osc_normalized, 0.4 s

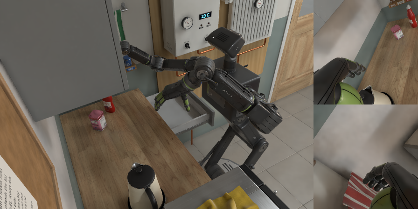R 638 -551 1356, 58 -81 0, 81 58 1, 53, tips 15 14 124, 21 82 126, 4 82 125, -12 81 122, -27 83 109. L 470 202 1386, 4 -5 -100, -75 66 -7, 96, tips 15 12 123, 21 -106 124, 4 -106 125, -13 -107 122, -28 -104 102. Base. Camera 807 869 2002, -29 -73 -62, -89 44 -9

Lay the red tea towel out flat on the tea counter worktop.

[0.150, -0.224, 0.018, 0.001, 0.004, 0.077, 0.20, 0.000, -0.004, 0.005, 0.000, -0.038, -0.004, 0.000, -0.041, 0.000, 0.000, -0.027, 0.000, 0.000, -0.032, 0.000, 0.000, -0.003, 0.001, 0.000, 0.000, 0.000, -1.00, 0.000, 0.000, 0.000, 0.000, 0.000, 0.000, 0.000, 0.000, 0.000, 0.000, 0.000, 0.000, 0.000, 0.000, 0.000, 0.000, 0.000, 0.000]
